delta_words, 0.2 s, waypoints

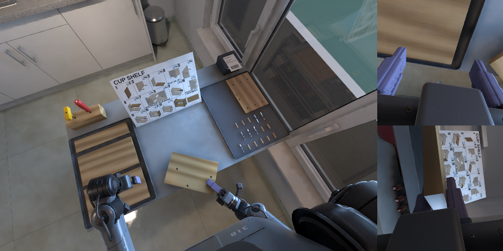R 103 866 -3, -77 1 64, -1 -100 1, 20. L -268 751 -17, 0 100 0, 92 0 40, 94. Base. Camera 902, 0 94 33, 100 0 0

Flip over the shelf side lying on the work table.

R up 4 away 1 tipaway 1 tipleft 1 close 20 L right 0 B500500500
